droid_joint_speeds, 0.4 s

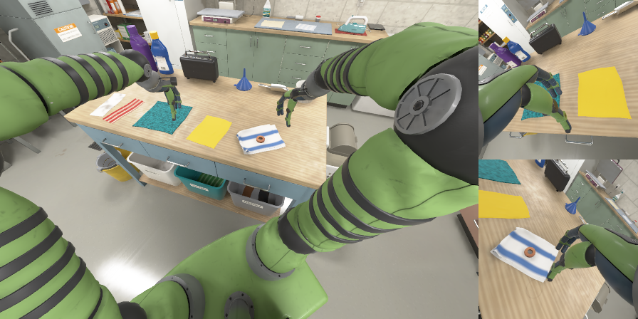R joints -109 24 -146 124 26 35 -48, 423 -450 175, -3 0 -100, 99 -13 -3, 61, tips 18 21 147, 23 96 144, 6 96 144. L joints -29 33 3 83 -31 40 19, 670 -49 188, 0 0 -100, -90 43 0, 65, tips 15 -1 145, 23 -81 144, 6 -82 144. Torso joints 404. Camera 38 -34 608, 54 -27 -80, -45 -89 0

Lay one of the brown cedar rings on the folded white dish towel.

done
